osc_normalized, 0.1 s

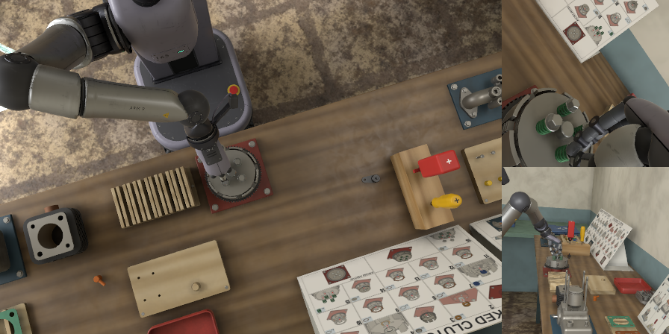R 416 37 117, 1 0 -100, 100 8 1, 0, tips 6 31 104, 17 34 102, 4 51 107, -9 36 47. Base. Camera 548 61 1122, -11 3 -99, 30 95 0

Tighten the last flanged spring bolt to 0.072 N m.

[0.002, -0.002, 0.000, 0.004, 0.000, 0.079, 1.00, -0.006, -0.026, 0.012, 0.004, 0.015, 0.006, 0.002, 0.014, 0.004, 0.000, 0.000, 0.000, 0.000, 0.000, 0.000]
